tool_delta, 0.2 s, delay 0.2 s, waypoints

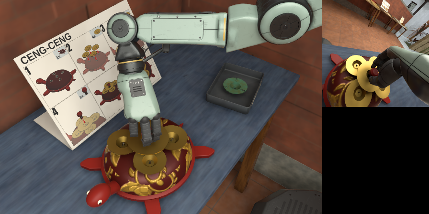R -34 614 516, 0 100 0, 25 0 -97, 27, tips 19 31 149, 31 77 150, 8 77 150, -14 48 79. Camera 741, 0 71 70, 100 0 0

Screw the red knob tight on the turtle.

R500499499500500526484t504534489i498483495m499487495r500500494
